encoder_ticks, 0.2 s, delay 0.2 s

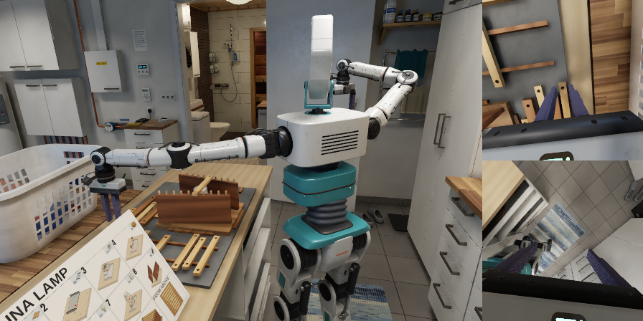R joints -7 122 33 104 -53 102 -150, 350 -369 319, 0 0 -100, 0 -100 0, 128. L joints 73 78 -69 26 -95 89 -92, 294 792 50, 0 0 -100, 62 78 0, 30. Torso joints 409. Base. Camera -895 761 647, 86 -38 -33, -42 -91 -3
1964,3436,2420,3230,1450,3210,336,128,2882,2937,1260,2338,962,3061,1005,30,409,0,0,2048

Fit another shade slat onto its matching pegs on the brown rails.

1964,3438,2422,3227,1452,3212,335,128,2881,2929,1260,2325,962,3057,999,30,409,0,0,2048
